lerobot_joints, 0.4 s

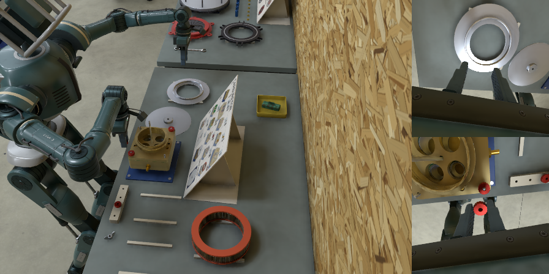R joints 89 33 -89 125 -90 91 -96, 330 -80 977, 0 0 -100, 13 -99 0, 24. L joints 56 69 -45 80 87 -99 8, 456 472 973, 0 -17 -98, 2 -98 17, 43. Torso joints 408. Base. Camera 769 -1126 2019, -10 72 -68, 99 12 -1
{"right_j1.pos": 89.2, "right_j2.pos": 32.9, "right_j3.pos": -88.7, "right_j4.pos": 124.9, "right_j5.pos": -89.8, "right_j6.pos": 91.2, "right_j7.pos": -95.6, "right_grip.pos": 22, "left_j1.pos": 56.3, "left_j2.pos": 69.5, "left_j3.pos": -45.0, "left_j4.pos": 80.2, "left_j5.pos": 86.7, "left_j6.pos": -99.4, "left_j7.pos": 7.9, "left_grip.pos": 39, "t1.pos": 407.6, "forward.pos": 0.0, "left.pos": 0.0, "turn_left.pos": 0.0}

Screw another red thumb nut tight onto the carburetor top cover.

{"right_j1.pos": 93.8, "right_j2.pos": 26.4, "right_j3.pos": -89.4, "right_j4.pos": 121.2, "right_j5.pos": -85.7, "right_j6.pos": 90.4, "right_j7.pos": -109.3, "right_grip.pos": 0, "left_j1.pos": 58.0, "left_j2.pos": 69.4, "left_j3.pos": -44.6, "left_j4.pos": 80.1, "left_j5.pos": 86.8, "left_j6.pos": -101.4, "left_j7.pos": 8.2, "left_grip.pos": 39, "t1.pos": 393.8, "forward.pos": 0.0, "left.pos": 0.1, "turn_left.pos": 0.0}
